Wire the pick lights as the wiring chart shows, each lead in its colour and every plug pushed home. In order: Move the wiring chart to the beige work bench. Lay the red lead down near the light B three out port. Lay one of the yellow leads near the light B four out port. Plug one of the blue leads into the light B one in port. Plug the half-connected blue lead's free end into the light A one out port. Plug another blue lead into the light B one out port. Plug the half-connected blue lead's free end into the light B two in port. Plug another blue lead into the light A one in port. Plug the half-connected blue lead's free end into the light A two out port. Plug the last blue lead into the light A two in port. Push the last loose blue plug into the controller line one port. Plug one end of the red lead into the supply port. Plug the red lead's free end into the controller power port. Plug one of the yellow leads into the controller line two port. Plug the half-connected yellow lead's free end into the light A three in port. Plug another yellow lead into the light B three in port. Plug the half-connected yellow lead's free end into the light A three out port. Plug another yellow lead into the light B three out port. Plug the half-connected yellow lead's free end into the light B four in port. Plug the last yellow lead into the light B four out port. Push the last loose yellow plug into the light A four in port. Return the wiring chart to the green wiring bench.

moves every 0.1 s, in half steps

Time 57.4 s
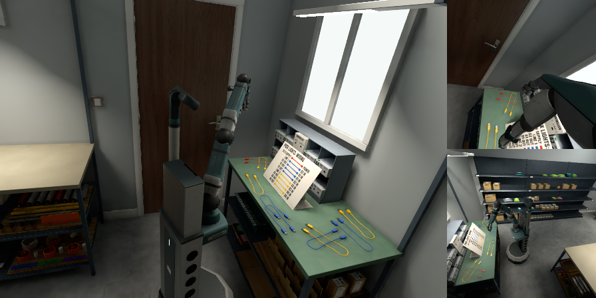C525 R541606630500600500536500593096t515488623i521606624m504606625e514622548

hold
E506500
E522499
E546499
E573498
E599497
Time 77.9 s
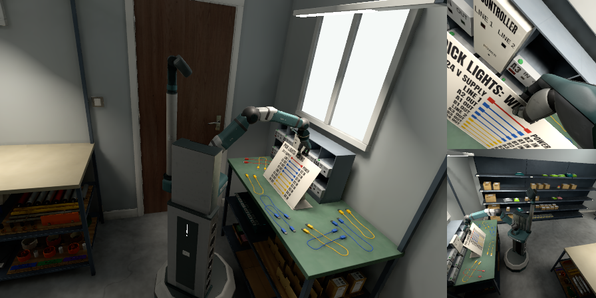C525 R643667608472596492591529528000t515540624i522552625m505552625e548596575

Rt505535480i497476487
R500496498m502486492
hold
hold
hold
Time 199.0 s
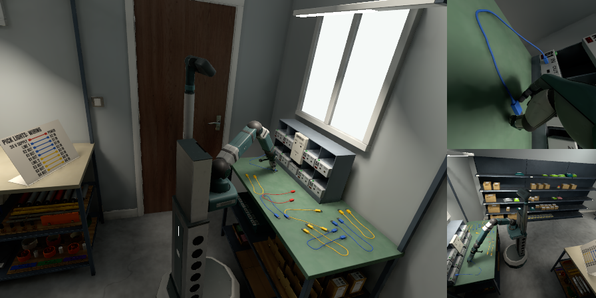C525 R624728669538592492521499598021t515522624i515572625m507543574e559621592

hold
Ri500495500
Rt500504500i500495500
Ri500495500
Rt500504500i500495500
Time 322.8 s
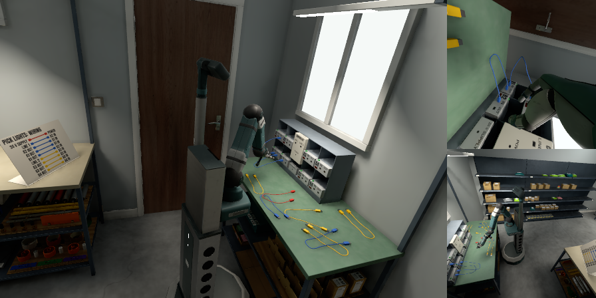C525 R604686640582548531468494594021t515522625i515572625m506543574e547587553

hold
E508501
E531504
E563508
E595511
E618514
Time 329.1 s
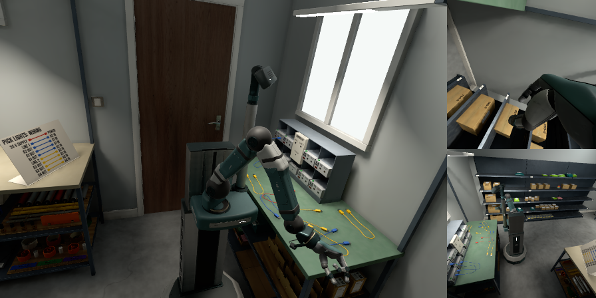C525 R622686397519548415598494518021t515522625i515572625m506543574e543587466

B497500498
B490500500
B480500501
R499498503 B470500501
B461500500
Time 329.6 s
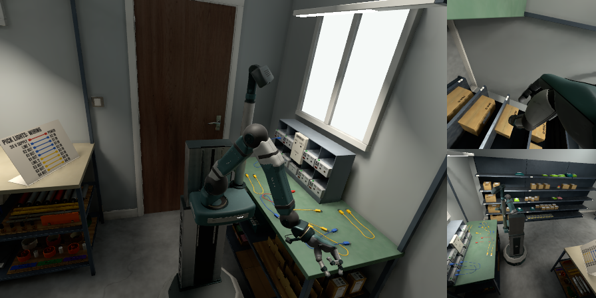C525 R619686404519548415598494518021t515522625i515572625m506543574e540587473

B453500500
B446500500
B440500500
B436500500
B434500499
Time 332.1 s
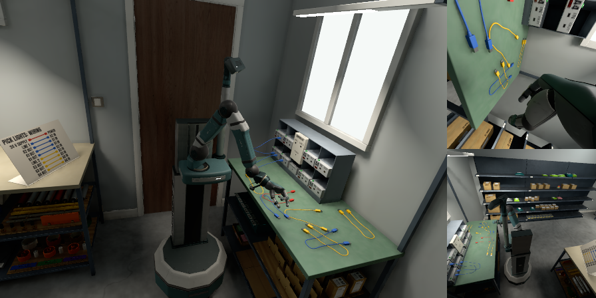C525 R596691506527549417595500531021t515522625i515572625m506543574e515587562

R531532608499474509500
R529534608499474509500
R528536605499474509500
R527540595499476509500
R526546582498480507500
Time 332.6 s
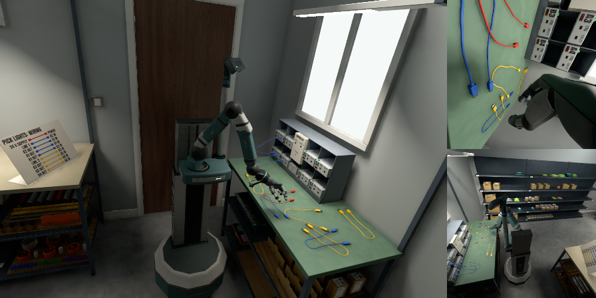C525 R604702535542551425584509553021t515522625i515572625m506543574e522589569

R523554560499484504500
R520558540499490503500
R514554523500494500500
R511546513
R506530506500498500500
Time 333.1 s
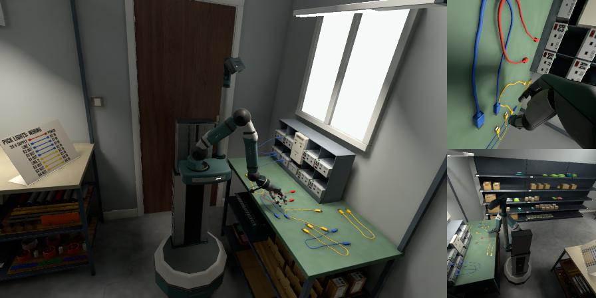C525 R609715542546551427580510559021t515522625i515572625m506543574e535599569

R503514503
R501504502
hold
R501500502
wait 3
R492512503t501504500i500498500
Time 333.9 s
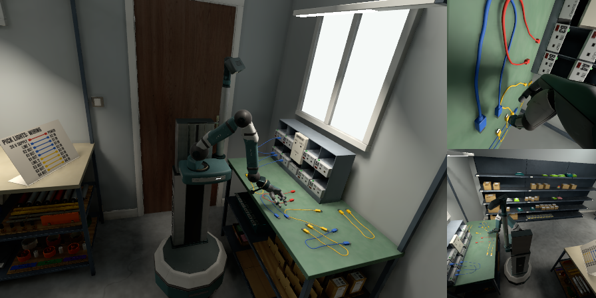C525 R609717543547551428580511559021t515522625i515572625m506543574e537600569

R487524505t501509498i500494499m500500499
R484534503503502501500t501503500i500498500m499500500
R484538503t500498500
R489534500m500500501
R497528497
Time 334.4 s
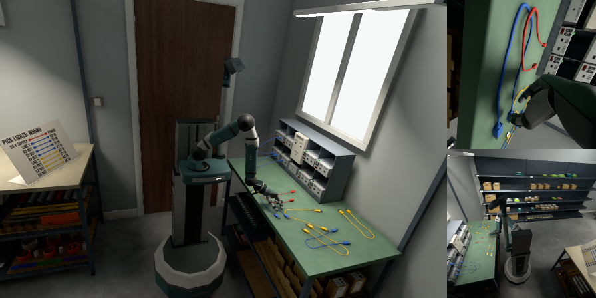C525 R606726544546552428580510559017t515525624i516570625m506543574e542606567

R506518487500502500500
R512506481500504500500
R514502480
R518500485500502500500
R523498492
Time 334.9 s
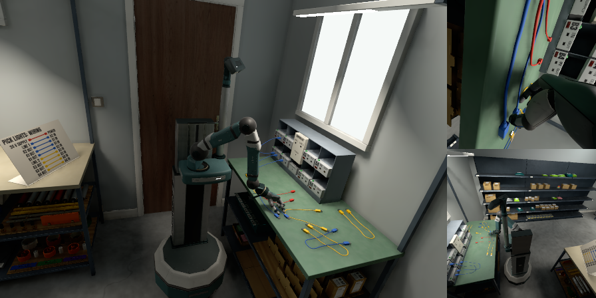C525 R608728540545552427582510557018t515524624i516570625m506543574e544609565

R524498496
R520498497
R515498495
R505496490500502500500
R500494487
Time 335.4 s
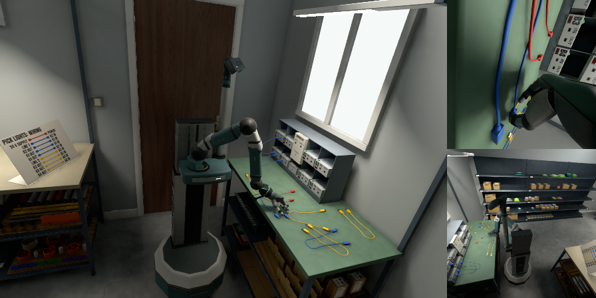C525 R614728538544552427582510557018t515524624i516570625m506543574e544609565

hold
hold
hold
R496500508
R493502517500498500500
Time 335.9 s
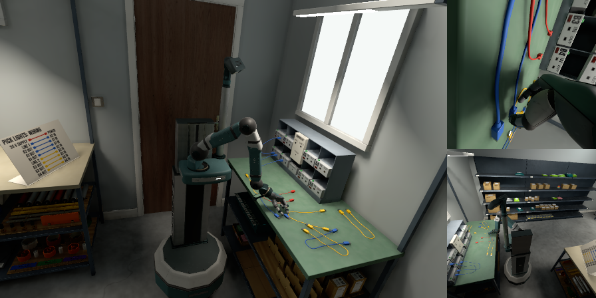C525 R613727538544552427582510557018t515524624i516570625m506543574e544609565

R492506520500496500500
R493508517
R496506508
R501504497
R507504489500502500500
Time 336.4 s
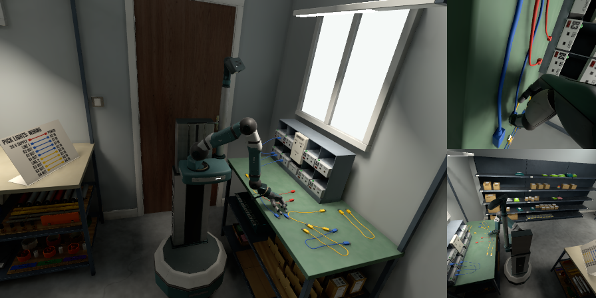C525 R612728540545552427581510558018t515524624i515570625m506543574e545609566

R513502483
R516502478500504500500
R514502474500504500500
R514502474500504500500
R516502473501504502500i500501500
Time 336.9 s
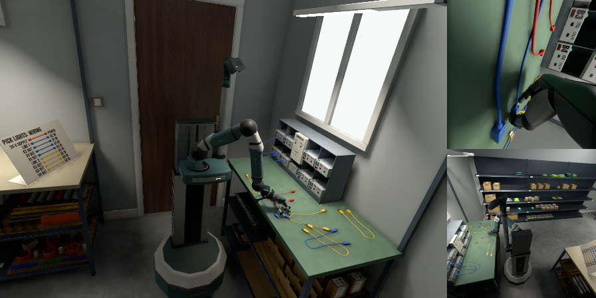C525 R616728535543552426583510555018t515524624i515569625m506543574e545611564

R516502473501504502500
R514502474500504500500i500501501
R513502476i500501501
R512502479500502500500
R508502487
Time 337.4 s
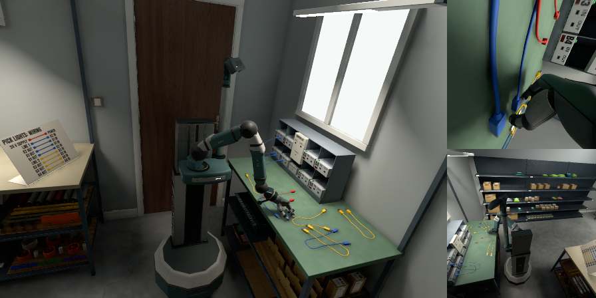C525 R620728529541552425584510553018t515524624i515570626m506543574e546612562

hold
R493502505
R485502512
R482500515501498502500
R484500514
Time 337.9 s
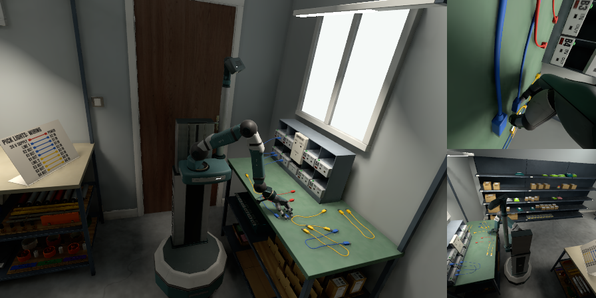C525 R617728531541552425584510553019t515524624i515571626m506543574e545612562

R489502510498498501500
R492502507i501499499
hold
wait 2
Ri500499500
Rt500505500i500496500
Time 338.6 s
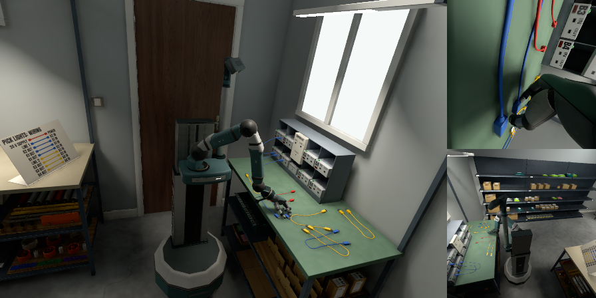C525 R616728533542551425584510554018t515523624i515570625m506543574e545611563

R498504501
R498506501i500496500
Rt500504500i501495500
Rt500504500i501495500
R497504499501500502500t500504500i501494500
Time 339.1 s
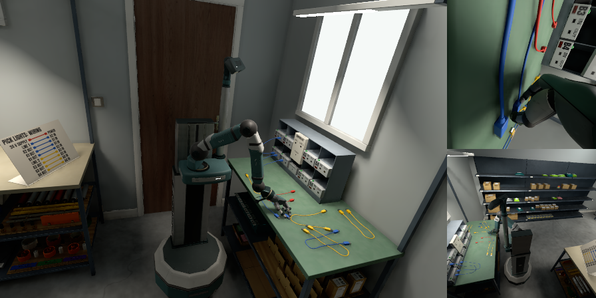C525 R616729533543551425583510554011t515530624i514568626m506543574e545611563

Rt500504500i501493500
Rt500504500i501492499
Rt499504500i501491499
Rt499504500i501491499
Rt500502500i501492499
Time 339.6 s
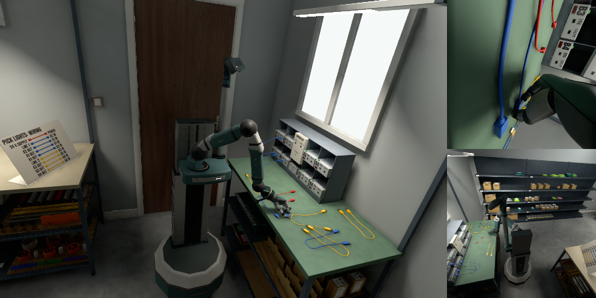C525 R616729533543551425583510554004t515535625i515564626m506543574e545611563

R497502499t501505498i502491497
R499492496t502513495i503483494m500500497
R501476496t502522491i504477491
R507446489500502500500t502521492i503481493m500500497
R511422483t501514496i502488496m500500497
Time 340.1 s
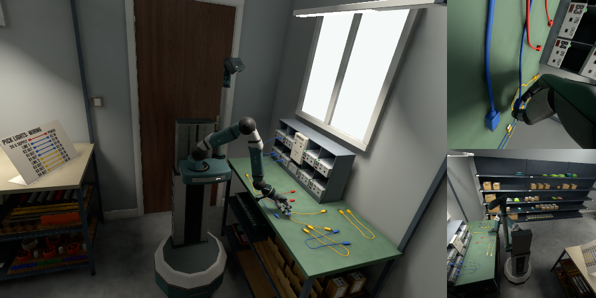C525 R616723532542552425584510554002t515536624i515560625m506544572e542607564

R516404478497502499500t501510497i501490497m500500497
R516394473497502497500i502490497m500500497
R517384471492502494500m500500497
R517378471487498492500m500500497
R516378473479496488500
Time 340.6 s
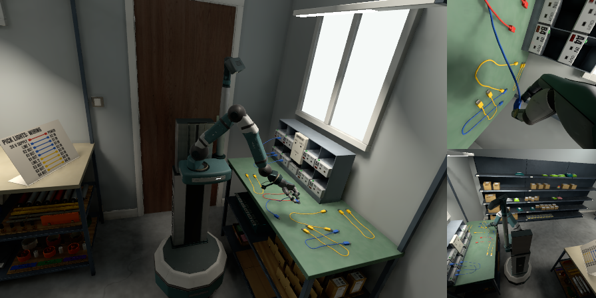C525 R621693525543545422584510553002t515535624i516561626m507544567e526592567

R513380476471494485500m500500497
R512382479466494480500
R510382480466494480500
R509380482466496482500t502514496i501487496m500501498
R507380485469498483500t502512496i501489496
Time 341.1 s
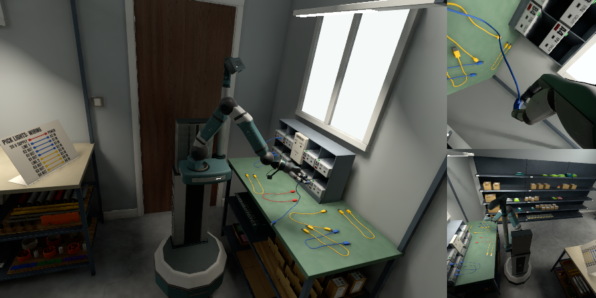C525 R625659520552513416583512554002t515535624i516561626m507544564e513584571

R505380490474498486500t502511497i501490497
R502380493482500489500
R501378496485500493500
R500374500487500494500
R500378500489500493500t502512496i502488496
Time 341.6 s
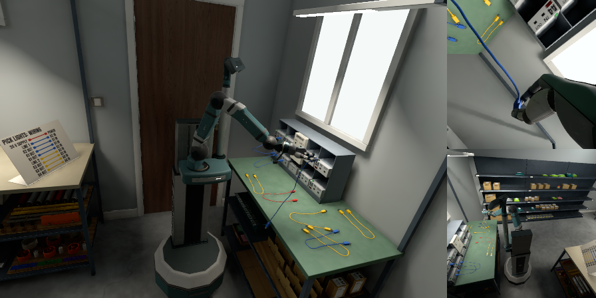C525 R625628518553494416584514552003t515535624i515561626m507545563e500579576

R500386500489500493500t502514495i503486495
R498404501492500494500t502517494i503484494
R498424501494500496500t502519492i503482493
R498450501495500498500t502517494i502484495
R500474500t501510497i501490497
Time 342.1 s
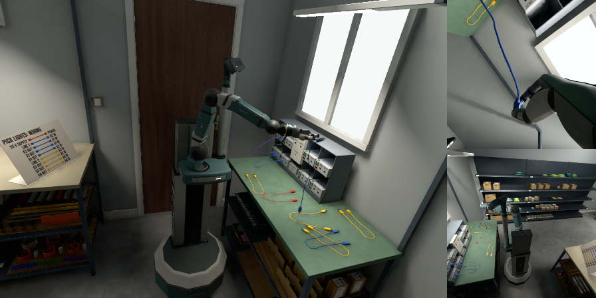C525 R625601518553485417585514551002t516536624i516561626m507545563e493578578

R500490500
hold
hold
hold
hold
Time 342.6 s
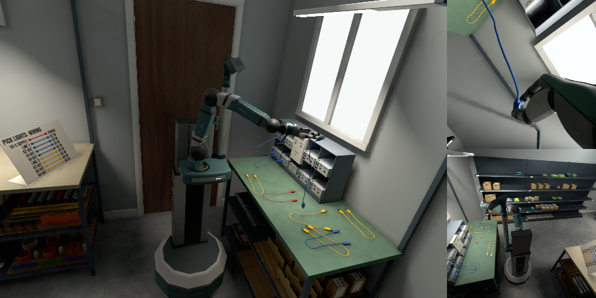C525 R625599518553484417585514551003t516536624i516562626m507545563e493578579

hold
hold
hold
hold
hold
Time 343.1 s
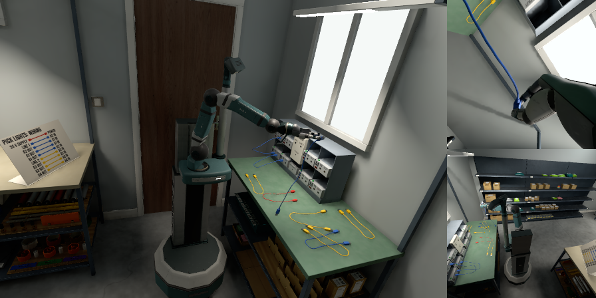C525 R625599518553484417585514551003t516536624i516562626m507545563e493578579

hold
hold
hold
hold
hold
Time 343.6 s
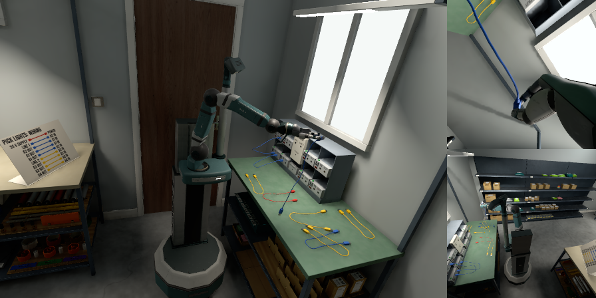C525 R625599518553484417585514551003t516536624i516562626m507545563e493578579

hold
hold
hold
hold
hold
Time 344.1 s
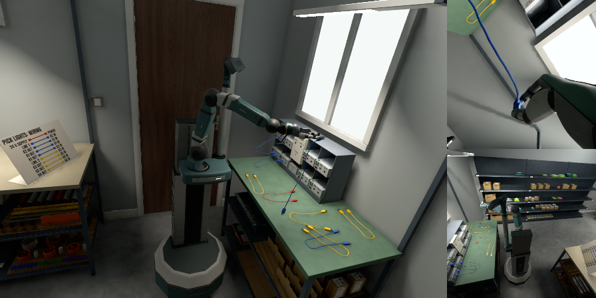C525 R625599518553484417585514551003t516536624i516562626m507545563e493578579

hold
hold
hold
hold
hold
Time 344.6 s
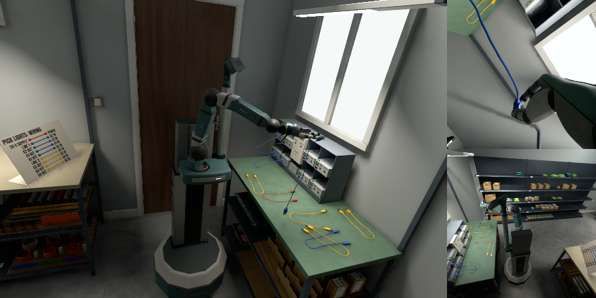C525 R625599518553484417585514551003t516536624i516562626m507545563e493578579

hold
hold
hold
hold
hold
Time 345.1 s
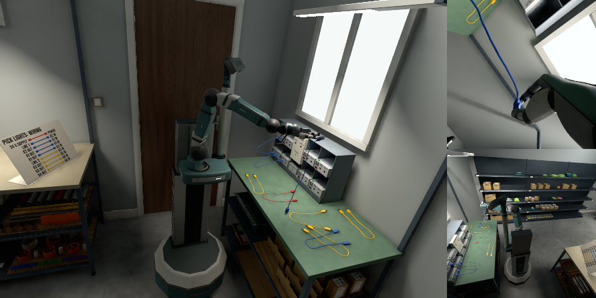C525 R625599518553484417585514551003t516536624i516562626m507545563e493578579

R476498479500506500500
R448498455500512500500
R423500436500516500500
R408500424500520500500
R403502417500524500500t502513495i502487496
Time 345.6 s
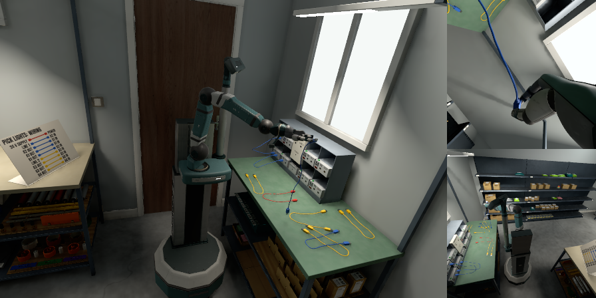C525 R610599506543484411590514541003t516536624i516562626m507545563e486577581

R402502413502524499500t502516494i502485495
R401502412503526501500t502518493i502483494
R404500413501526502500t503519493i503480493
R421498426500522500500t503521491i504478491
R440498445500516500500t503522491i504477491
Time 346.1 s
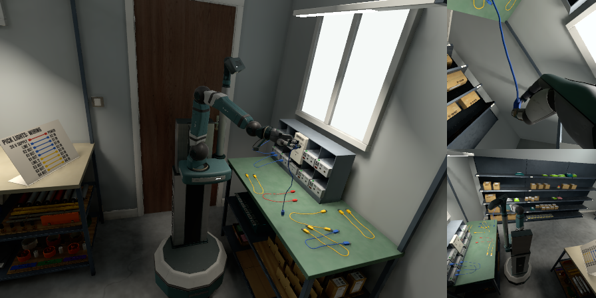C525 R585599485524484404597514521002t516536624i515561626m507545563e480576584

R462500464500510500500
R478500480500506500500t502519493i504480493
R490500489t501513496i502487496
Rt501510497i502490497
hold
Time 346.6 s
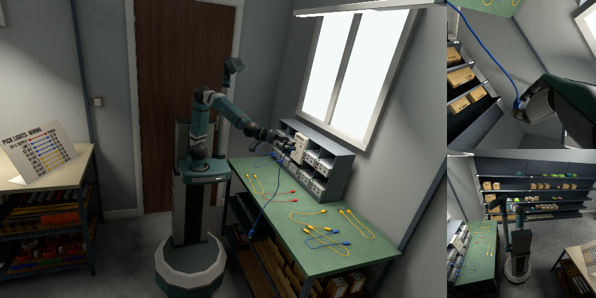C525 R580599480519484403598515517002t516536624i516562626m507545563e479576584

R497500499
hold
hold
hold
hold
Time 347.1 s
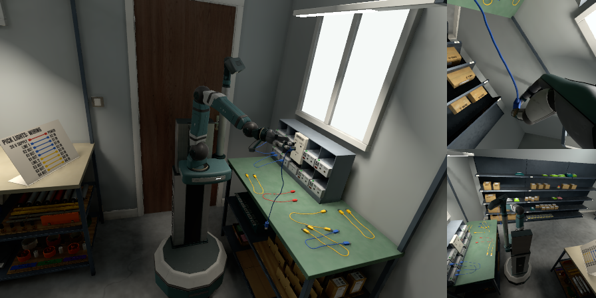C525 R580599480519484403598515516002t516536624i516562626m507545563e479576584

B505500500
B514500500
B526500500
B538500500
B548500500
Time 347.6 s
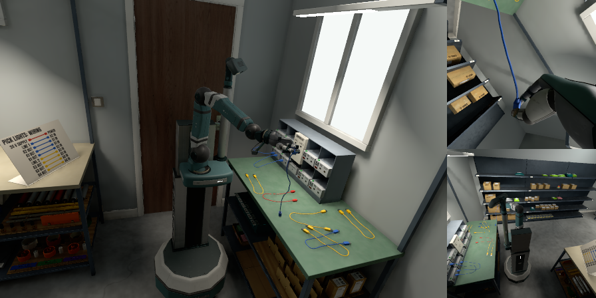C525 R583599470519484403598514516002t516536624i516562626m507545563e483576574

B555500500
B561500500
B564500501
B564500501
B562500500
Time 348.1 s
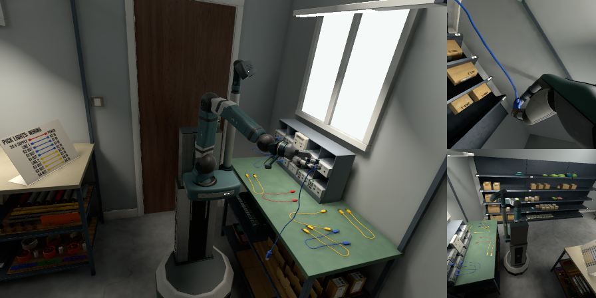C525 R593599438519484403598515516002t516536624i516562626m507545563e493576543

B559500500
B552500500
B543500500
B532500500
B521500501
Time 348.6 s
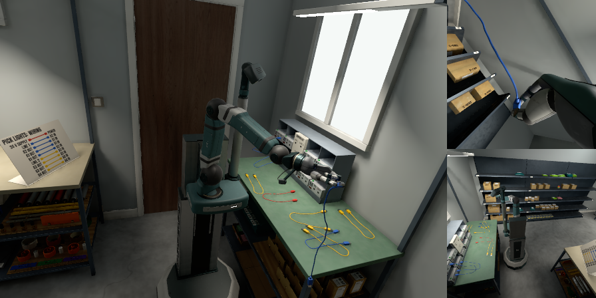C525 R601599415519484403598515516002t516536624i516562626m507545563e501576518

B509500501
B502500503
B499500508
B499500516
B500500523
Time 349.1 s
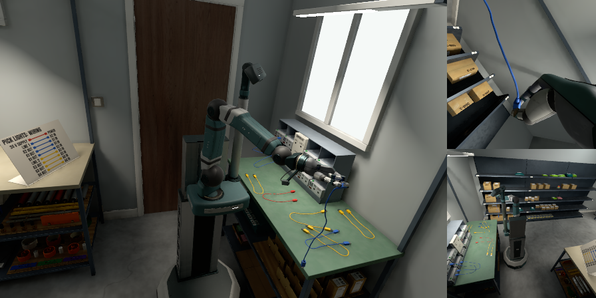C525 R604599413520484403597514518002t516536624i516562626m507545563e502576516

R501500502 B500500530
B500500536
B500500542
B500500548
R502500500 B500500554
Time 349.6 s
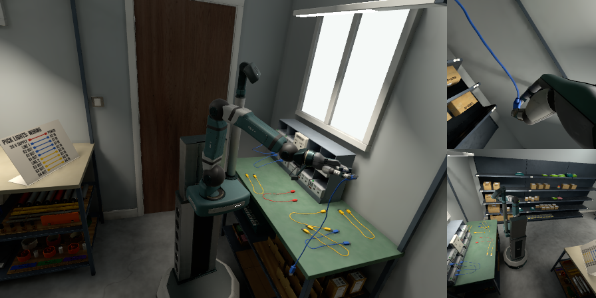C525 R621599431535484408593515533002t516536624i516562626m507545563e504576517

B500500559
R500500502 B500500563
B500500567
B500500571
B500500575
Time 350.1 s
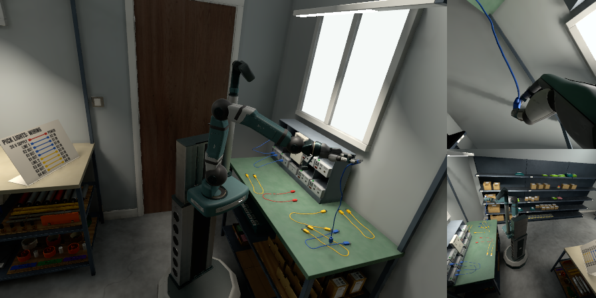C525 R639599460554484418584515552002t516536624i516562626m507545563e507576519

B500500578
B500500581
B500500582
B500500583
B500500584
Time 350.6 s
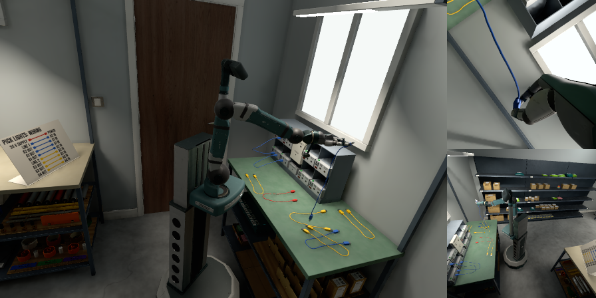C525 R653599506577484438564515575002t516536624i516562626m507545563e510576522

R499498502 B500500584
B500500583
B500500583
R500500500 B500500581
B500500579
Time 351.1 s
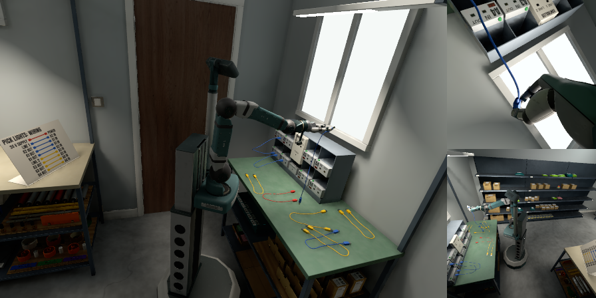C525 R652599561593484468534515593002t516536624i516562626m507545563e511576526

B500500576
B500500573
B500500569
B500500565
B500500561
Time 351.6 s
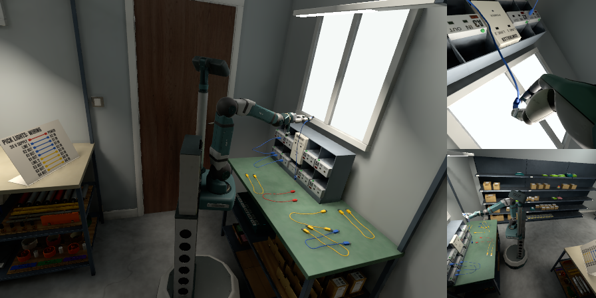C525 R638599602599484494508515599002t516536624i516562626m507545563e512576530

R500500500 B500500556
B500500550
B500500544
B500500538
R501500497 B500500531
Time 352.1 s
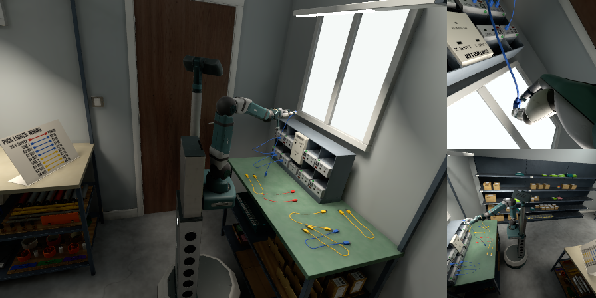C525 R622599626598484512490515598002t516536624i516562626m507545563e512576533

B500500525
B500500519
B500500512
hold
R502500499
